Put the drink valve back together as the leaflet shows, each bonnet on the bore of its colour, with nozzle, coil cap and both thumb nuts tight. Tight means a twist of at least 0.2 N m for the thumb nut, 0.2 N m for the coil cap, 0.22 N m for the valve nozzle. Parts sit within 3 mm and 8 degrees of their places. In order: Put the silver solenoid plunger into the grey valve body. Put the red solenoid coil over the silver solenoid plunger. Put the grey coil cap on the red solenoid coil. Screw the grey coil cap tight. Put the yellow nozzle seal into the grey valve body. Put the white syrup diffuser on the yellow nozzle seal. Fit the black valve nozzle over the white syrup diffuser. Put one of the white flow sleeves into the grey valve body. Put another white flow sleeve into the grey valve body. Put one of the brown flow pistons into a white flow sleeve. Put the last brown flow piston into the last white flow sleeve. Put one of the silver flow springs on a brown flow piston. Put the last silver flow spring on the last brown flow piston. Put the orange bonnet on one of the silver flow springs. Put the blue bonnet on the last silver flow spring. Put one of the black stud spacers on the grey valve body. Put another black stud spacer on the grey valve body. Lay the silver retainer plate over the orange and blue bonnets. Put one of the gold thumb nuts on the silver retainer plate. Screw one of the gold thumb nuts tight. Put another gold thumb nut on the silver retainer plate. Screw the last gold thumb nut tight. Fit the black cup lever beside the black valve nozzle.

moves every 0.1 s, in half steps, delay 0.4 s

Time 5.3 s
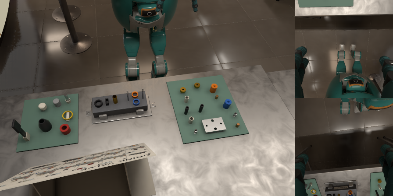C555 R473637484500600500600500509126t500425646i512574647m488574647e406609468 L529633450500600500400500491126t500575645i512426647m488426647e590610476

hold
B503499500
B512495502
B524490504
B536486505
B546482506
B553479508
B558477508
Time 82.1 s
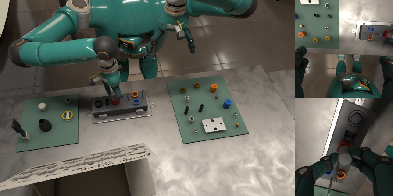C555 R468678378501600500454500589017t500483646i512517646m488517646e396636390 L519633391500600500401500485126t500575645i512426647m488426647e578610420

R497498499500554500500
R496498500500554500500e497488504
R496498500500556500500e497486504
R498498501500556500500e499488503
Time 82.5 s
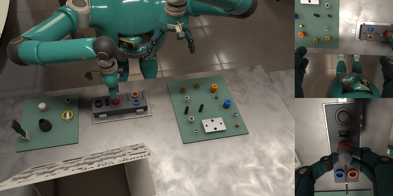C555 R468678377501600500489500599017t500483646i512517646m488517646e396635390 L519633391500600500401500485126t500575645i512426647m488426647e578610420

R498498501500554500500
R498498501500554500500
R496498502500554500500
R496498502500554500500
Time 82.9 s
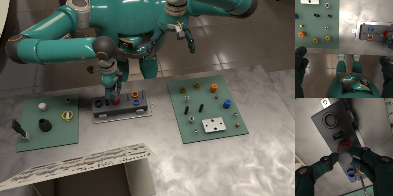C555 R468678377501600500535500594017t500483645i512517646m488517646e395633391 L519633391500600500401500485126t500575645i512426647m488426647e578610420

R498498501500554500500
R498498501500554500500
R498498501500554500500e500486504
R498498501500554500500
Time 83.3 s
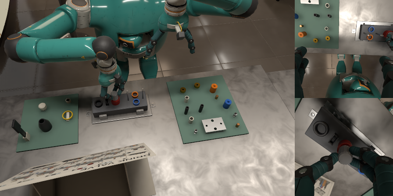C555 R468678378501600500569500572017t500483645i512517646m488517646e395632391 L519633391500600500401500485126t500575645i512426647m488426647e578610420

R498498501500554500500
R499498503500554500500
R499498503500554500500
R499498503500554500500
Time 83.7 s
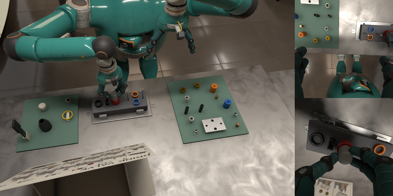C555 R468678378500600500592500539017t500483645i512517646m488517646e395630392 L519634391500600500401500485126t500575645i512426647m488426647e578610420

R499498503500554500500
R499498503500554500500
R499498503500554500500e502486504
R499498503500554500500e502484504
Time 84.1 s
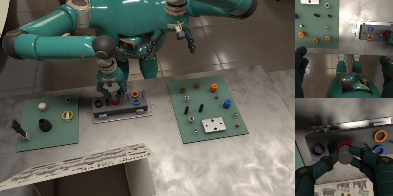C555 R467678378500600499600500504017t500483645i512517646m488517646e394629392 L519633391500600500401500485126t500575645i512426647m488426647e578610420

R499496503500554500500
R501498502500554500500
R501498502500554500500
R501496502502554499500
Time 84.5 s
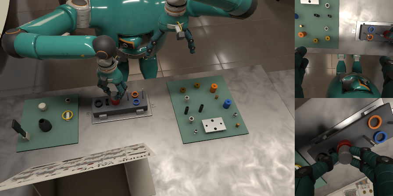C555 R467678378500600499592500460017t500483645i512517646m488517646e394627393 L519633391500600500401500485126t500575645i512426647m488426647e578610420

R501496502502554499500
R501496502500554500500
R501496502500554500500e500486504
R500498500500554500500e500486504
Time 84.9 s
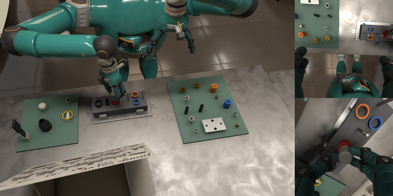C555 R468678378500600500568500427017t500484645i512517646m488517646e395626393 L519633391500600500401500485126t500575645i512426647m488426647e578609420

R500498500500554500500e502488504
R500496500500554500500
R500496500500554500500
R500496500500556500500
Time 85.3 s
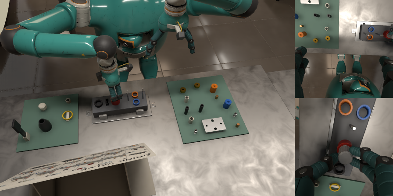C555 R468678378500600500533500406017t500483645i512517646m488517646e395624394 L519633391500600500401500485126t500575645i512426647m488426647e578609420

R500498500500556500500
R502498499500554500500
R502496499500554500500
R500496500500554500500
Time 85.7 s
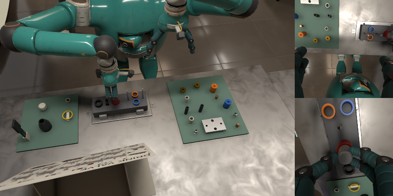C555 R468678379500600500493500400017t500483645i512517646m488517646e395623394 L519633391500600500401500485126t500575645i512426647m488426647e578609420

R499498498500554500500e501486506
R499496498500554500500
R499496498500554500500
R501496497500554500500
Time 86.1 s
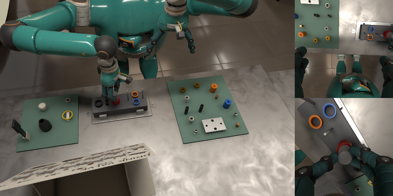C555 R468678379500600500458500409017t500483645i512517646m488517646e395622394 L519633391500600500401500485126t500575645i512426647m488426647e578609420

R501496497500554500500
R499496498500554500500
R499496498500554500500
R499496498500550500500
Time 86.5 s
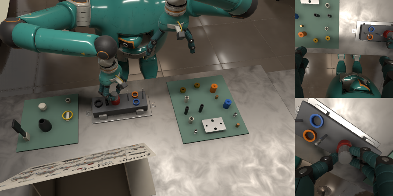C555 R468678378500600501426500433017t500483645i512517646m488517646e395620395 L519633391500600500401500485126t500575645i512426647m488426647e578610420

R499496498500532500500
hold
hold
Rt500513495i500490497m500491497
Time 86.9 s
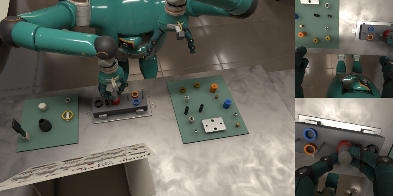C555 R468678378500600501405500468017t500483645i512517646m488517646e396619395 L519633391500600500401500485126t500575645i512426647m488426647e578610420

Rt500504498i500496499m500497499
Rt500499500i500501500m500501500
Rt500498500i500502500m500502500
R500498500t500498500i500504500m500503500
Rt500497500i500504500m500504500
Rt500496499m500504500
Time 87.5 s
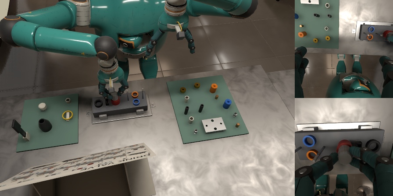C555 R468678378500600501402500482018t500482646i512517647m488517646e396618396 L519633391500600500401500485126t500575645i512426647m488426647e578610420

Rm500502500
Ri500501500
Rt500499500
hold
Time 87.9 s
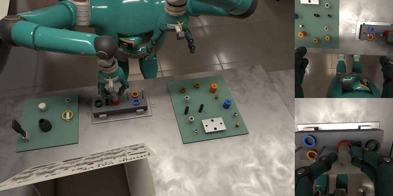C555 R468678378500600501402500482025t500479646i512521647m488520646e396618396 L519633391500600500401500485126t500575645i512426647m488426647e578610420

R500500500498500501500
R499500498498498501500e501492502
R500500500498480501500
R500500500500458500500
R499502503500434500500
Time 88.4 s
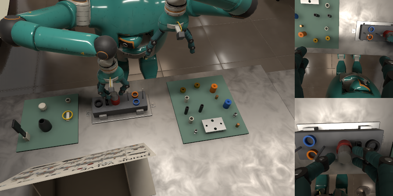C555 R468678378500600501402500482030t500476645i512523647m488523646e396618396 L519633391500600500401500485126t500575645i512426647m488426647e578610420

R498500501500414500500
R498500501500406500500e496510497
R498500501500404500500e497508499
R498500501500404500500e496510497
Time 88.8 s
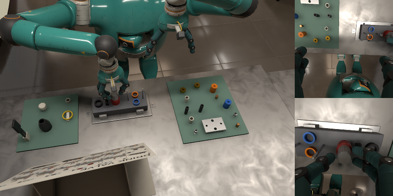C555 R468678378500600500408500461030t500476645i512523647m488523646e396619395 L519633391500600500401500485126t500575645i512426647m488426647e579609420

R498500501500404500500e498514496
R500498500500402500500e498512496
R498502501500402500500e498514496
R499496498500404500500
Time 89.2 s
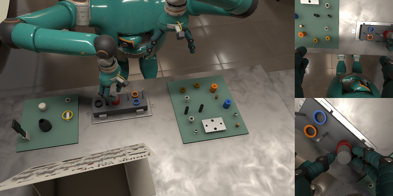C555 R468678378500600500455500411030t500476645i512523647m488523646e395622395 L519634391500600500401500485126t500575645i512426647m488426647e578610420

R497502499500404500500
R499500498500404500500
R499500498500404500500
R499500498500404500500e501508497
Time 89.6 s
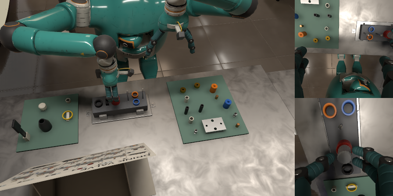C555 R468677378501600499517499402030t500476645i512523647m488523646e394623394 L519633391500600500401500485126t500575645i512426647m488426647e578610420

R499500498500402500500e501506497
R499500498500404500500e504510496
R500502500500406500500e503510496
R500504500501424502500
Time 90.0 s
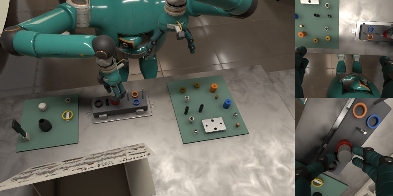C555 R467678378501600500578500437030t500476645i512523647m488523646e394627393 L519633391500600500401500485126t500575645i512426647m488426647e578610420

R502496499500446500500
R500498500500470500500
hold
hold
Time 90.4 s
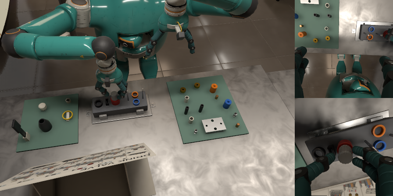C555 R467678378500600501599500511030t500476645i512523647m488523646e395629392 L519634391500600500401500485126t500575645i512426647m488426647e578610420

hold
Rt500504500i500495500m500496500
hold
Rt500504500i500495500m500496500
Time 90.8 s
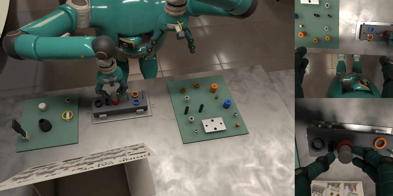C555 R467678378500600501596500530030t500476645i512523647m488523646e395630392 L519633391500600500401500485126t500575645i512426647m488426647e578610420

Rt500504500i500499500m500495500
Rt500504500m500501500
Rt500504500m500501500
Rt500504498i500494498m500495498
Rt500512495i500487496m500486496
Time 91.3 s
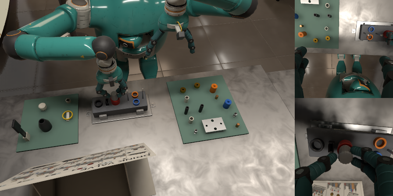C555 R467678378500600501596500529022t500480645i512519647m488519647e395630392 L519633391500600500401500485126t500575645i512426647m488426647e578610420

Rt500516492i500484494m500483494
Rt500516493m500485495
hold
R500500500500504500500
R500500500500512500500
R500500500500518500500i500486495
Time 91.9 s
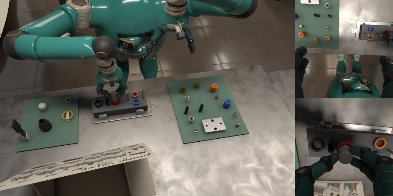C555 R467678378500600501596500529017t500483645i512517646m488517646e395630392 L519633391500600500401500485126t500575645i512426647m488426647e578610420

R499498498500520500500
R499498498500522500500
R500500500498522501500
R500500500498520501500t500519492i500484494m500484494
R499500498500520500500t500517493i500485495m500485495
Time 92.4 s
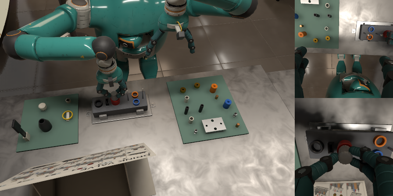C555 R468678378500600501598499520017t500483645i512517646m488517646e395630392 L519633391500600500401500485126t500575645i512426647m488426647e578610420

R499498498500522500500t500516493i500486495m500486495
R499498498500522500500t500517493i500485495
R500500500500520500500t500520491i500483494m500484494
R500500500500520500500t500522490i500481493m500482493
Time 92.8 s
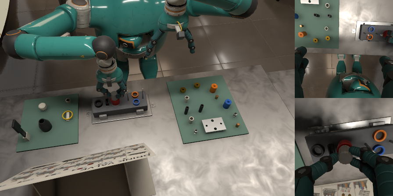C555 R468678378500600500600500505017t500483645i512517646m488517646e395629392 L519633391500600500401500485126t500575645i512426647m488426647e578610420

R499498498500520500500t500523488i500481492m500481492
R497498499500520500500t500521490i500483493m500483493
R500498500500522500500t500523488i500481492m500481492
R500498500501522502500e501490502
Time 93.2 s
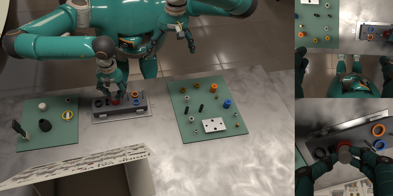C555 R468678378501600500600499491017t500483645i512517646m488517646e394629392 L519633391500600500401500485126t500575645i512426647m488426647e578610420

R500498500501520502500
R500498500500520500500t500521490i500483493m500483493
R500498500500520500500t500523489i500481493m500481493
R500498500500520500500t500518492i500486495m500485495
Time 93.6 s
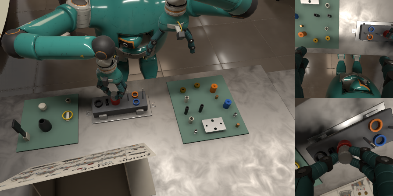C555 R468678378501600500596499473016t500483645i512516646m488517646e394628393 L519633391500600500401500485126t500575645i512426647m488426647e578610420

R500498500500520500500t500516493i500487495m500487495
R500498500500520500500
R500498500501522502500
R498498501501522502500
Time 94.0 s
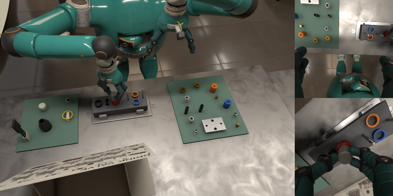C555 R468678378501600500592499461016t500483645i512516646m488517646e394628393 L519633391500600500401500485126t500575645i512426647m488426647e578610420

R498500501500520500500
R500500500500520500500
R500498500500520500500
R500498500500520500500
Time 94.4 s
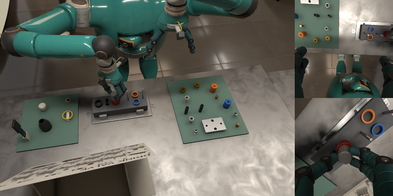C555 R468678378501600500585500447017t500483645i512516646m488517646e394627393 L519633391500600500401500485126t500575645i512426647m488426647e578610420

R499498498500520500500
R499498498500520500500
R500498500500522500500t500518492i500486495m500486495e501492502
R500498500500522500500t500520491i500484494m500484494e502488504
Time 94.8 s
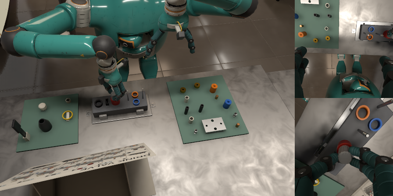C555 R468678378501600500575499433017t500483645i512516646m488517646e394627393 L519633391500600500401500485126t500575645i512426647m488426647e578610420

R500498500500520500500t500522489i500483493m500482493
R500498500501520502500t500524488i500482492m500481492
R500498500501520502500t500518492i500486495m500485495
R500498500500520500500t500516493i500488496m500487496
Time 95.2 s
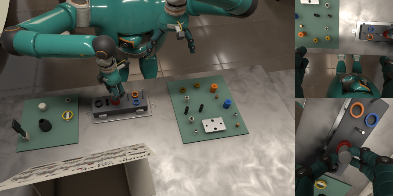C555 R468678378501600500563499422017t500483645i512516646m488517646e394625394 L519633391500600500401500485126t500575645i512426647m488426647e578609420

R498498501500520500500
R500498500500520500500m500487495
R499498498500520500500t500518492i500486495m500485494
R499498498500522500500t500517493i500487495m500486495
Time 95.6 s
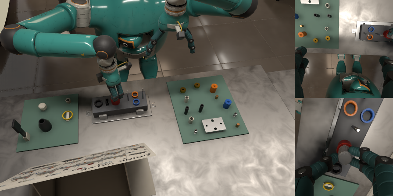C555 R468678378500600500551500414017t500483645i512516646m488517646e395625394 L519633391500600500401500485126t500575645i512426647m488426647e578610420

R500498500500522500500t500518492m500486495
R500498500500520500500t500520491i500485494m500484494
R500498500500520500500t500519491i500486494m500485494
R500498500500520500500t500517492i500488495m500487495
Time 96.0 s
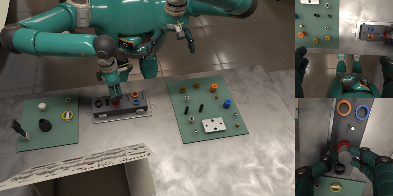C555 R468678378501600500539500408017t500483645i512516646m488517646e394625394 L519633391500600500401500485126t500575645i512426647m488426647e578610420

R500498500500520500500
R500498500500520500500t500517493
R500498500500520500500
R500498500502522499500
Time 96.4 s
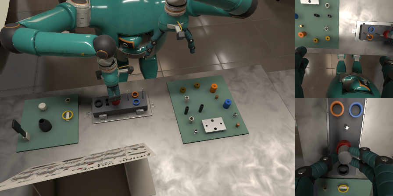C555 R468678378501600499522499402017t500483645i512516646m488517646e395624394 L519633391500600500401500485126t500575645i512426647m488426647e578610420

R500498500502522499500
R500498500500520500500
R500498500500520500500e502490504
R500498500500520500500
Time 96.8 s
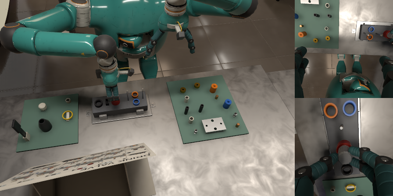C555 R468678378500600499507499400017t500483645i512516646m488517646e395624394 L519633391500600500401500485126t500575645i512426647m488426647e578610420

R500498500500520500500
R500498500500520500500
R500498500500520500500
R500498500500520500500
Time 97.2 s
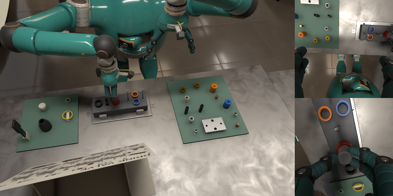C555 R468678378501600500491500400017t500483645i512516646m488517646e395623394 L519633391500600500401500485126t500575645i512426647m488426647e578610420

R500498500500522500500
R500498500500522500500
R500498500500520500500
R500498500500520500500
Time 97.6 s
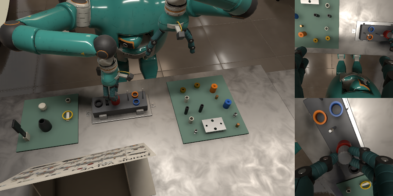C555 R468678378500600499476499403017t500483645i512516646m488517646e395622395 L519633391500600500401500485126t500575645i512426647m488426647e578610420

R500498500500520500500
R500498500500520500500
R500498500500520500500
R500498500500520500500
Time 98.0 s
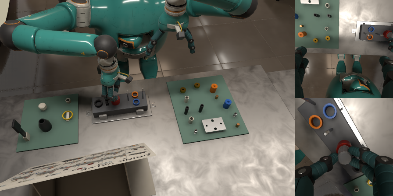C555 R468678378500600499461499408017t500483645i512516646m488517646e395622395 L519633391500600500401500485126t500575645i512426647m488426647e578610420

R500498500502522499500t500520491i500487495m500485494
R500498500502522499500t500522489i500485494m500483493
R500498500500520500500t500524487i500483493m500481492
R500498500500520500500e502488504
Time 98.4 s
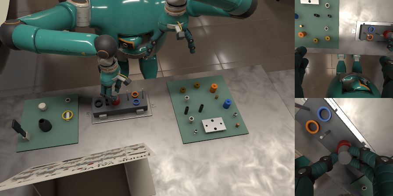C555 R468678378500600499449499414017t500483645i512516646m488517646e395621395 L519633391500600500401500485126t500575645i512426647m488426647e578610420

R500498500500520500500t500524488
R500498500500522500500
R500498500500522500500
R500498500500520500500
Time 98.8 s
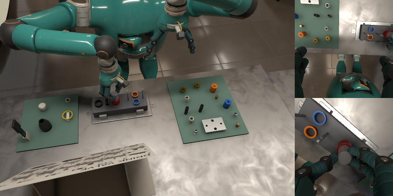C555 R468678378500600500435500424016t500483645i512516646m488517646e395620395 L519633391500600500401500485126t500575645i512426647m488426647e578610420

R500498500500516500500
hold
hold
hold
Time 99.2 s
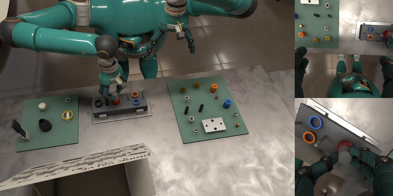C555 R468678378500600500424500435016t500483645i512516646m488517646e396619395 L519633391500600500401500485126t500575645i512426647m488426647e578610420

hold
R500496500
hold
hold
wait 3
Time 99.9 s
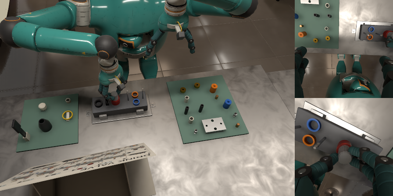C555 R468678378499600500421499439016t500483645i512516646m488517646e396619395 L519633391500600500401500485126t500575645i512426647m488426647e578610420

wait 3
R500496500499506498500
R499496498499512498500
R499496498500514500500
R499496498500514500500
R499496498500512500500
R499496498500512500500
R499496498500514500500
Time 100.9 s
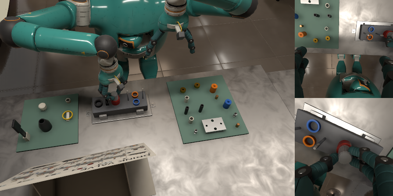C555 R468678378500600499418500443016t500483645i512516646m488517646e396619395 L519633391500600500401500485126t500575645i512426647m488426647e578610420

R499496498500514500500
R499496498500512500500
R499496498500512500500
R499496498500510500500
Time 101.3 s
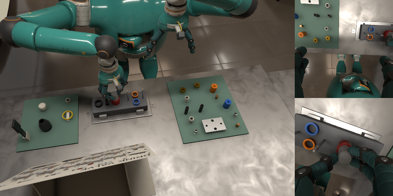C555 R468678378500600500414500450016t500483645i512516646m488517646e396619395 L519633391500600500401500485126t500575645i512426647m488426647e578610420

R499496498500508500500
R499496498500506500500
R499496498500506500500
R499496498500506500500
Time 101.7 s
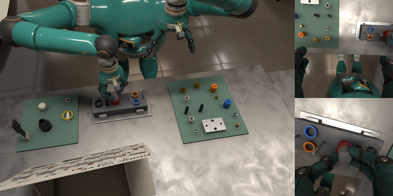C555 R468678378500600500410500457016t500483645i512516646m488517646e396619395 L519633391500600500401500485126t500575645i512426647m488426647e578610420

R499496498500506500500
hold
hold
hold
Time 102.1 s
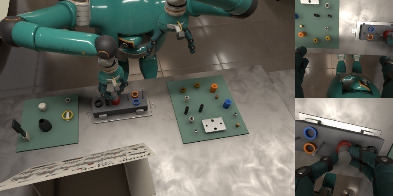C555 R468678378500600500408500460016t500483645i512516646m488517646e396619395 L519633391500600500401500485126t500575645i512426647m488426647e578610420

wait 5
Rt500518492i500488496m500485495
Rt500506498i500496499m500495499
Rt500499500i500501500m500501500
Rt500498500i500502500m500502500
Rt500498499i500503499m500502499
Rt500497499i500504499m500503499
Rt500496500i500506500m500504500
